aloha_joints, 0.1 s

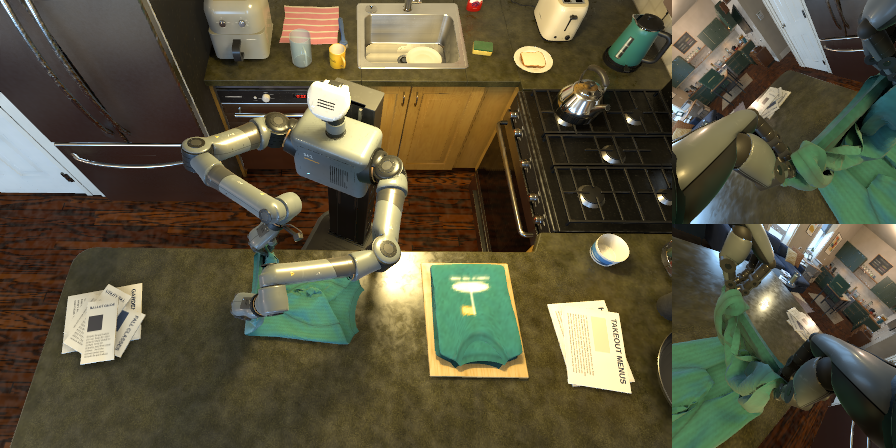R joints 98 53 -70 110 -105 109 -69, 472 -56 234, 0 0 -100, 77 -63 0, 0, tips 15 35 124, 24 49 124, 6 49 126, -14 43 57. L joints 82 38 -52 74 98 -74 -24, 660 -1 238, 0 0 -100, -26 97 0, 1, tips 16 -32 124, 24 -49 124, 6 -50 126, -13 -48 121. Torso joints 690. Base. Camera 846 390 1459, -41 -20 -89, -43 90 -1
[1.433, 0.664, -0.907, 1.289, 1.714, -1.296, -0.425, 0.01, 0.016, -0.032, 0.124, 0.024, -0.049, 0.124, 0.006, -0.050, 0.126, -0.013, -0.048, 0.121, 1.714, 0.924, -1.228, 1.920, -1.834, 1.911, -1.201, 0.00, 0.015, 0.035, 0.124, 0.024, 0.049, 0.124, 0.006, 0.049, 0.126, -0.014, 0.043, 0.057, 0.690, 0.000, 0.000, 0.000]

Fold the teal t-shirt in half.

[1.458, 0.599, -0.910, 1.234, 1.709, -1.299, -0.453, 0.00, 0.023, -0.075, 0.102, 0.022, -0.025, 0.111, 0.006, -0.036, 0.117, -0.013, -0.047, 0.121, 1.705, 0.974, -1.227, 1.949, -1.827, 1.922, -1.192, 0.00, 0.023, 0.079, 0.101, 0.022, 0.027, 0.113, 0.006, 0.028, 0.112, -0.013, 0.043, 0.057, 0.690, 0.000, 0.000, 0.030]
